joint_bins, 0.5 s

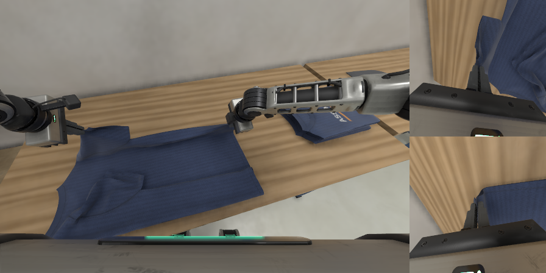R joints 84 36 -109 105 53 -58 -21, 488 -110 881, 42 11 -90, -87 -23 -44, 4. L joints 83 94 -92 132 61 -68 -31, 374 382 981, 43 12 -89, -86 -23 -45, 3. Torso joints 452. Base. Head 0 54. Camera 113 0 1315, 58 0 -81, 0 -100 0

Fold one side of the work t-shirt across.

127 136 122 146 102 128 149 0 134 150 111 158 104 133 137 13 126 128 128 128 128 128
